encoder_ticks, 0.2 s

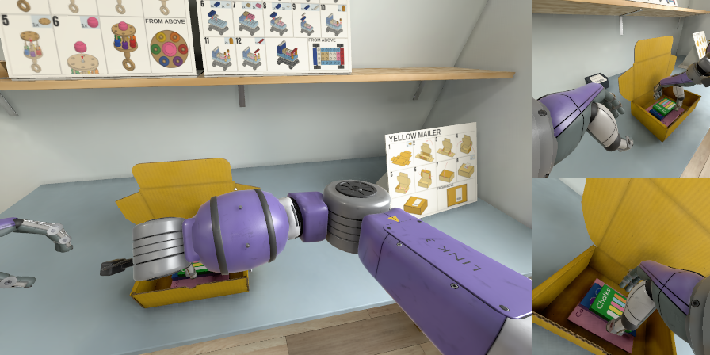R joints 106 1 -92 102 38 -95 96, 454 141 62, 0 0 -100, 100 5 0, 69, tips 15 5 124, 21 89 126, 4 89 125, -13 90 122. L joints 93 103 -73 106 140 -48 -28, 407 376 163, -7 -50 -86, -95 29 -9, 47, tips 15 -16 124, 21 -77 125, 4 -78 125, -12 -79 122. Torso joints 362. Base. Head -6 36. Camera 193 -9 478, 81 -8 -58, -10 -99 0
3254,2059,997,3206,2480,965,3145,69,15,5,124,21,89,126,4,89,125,-13,90,122,3106,3223,1214,3251,3645,1500,1731,47,15,-16,124,21,-77,125,4,-78,125,-12,-79,122,362,0,0,2048,1983,2453

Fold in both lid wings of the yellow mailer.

3288,2059,1024,3225,2520,938,3142,70,15,4,124,21,89,126,4,89,125,-13,90,122,3106,3222,1212,3251,3645,1501,1730,47,15,-16,124,21,-78,125,4,-78,125,-12,-78,122,363,0,0,2048,1984,2452
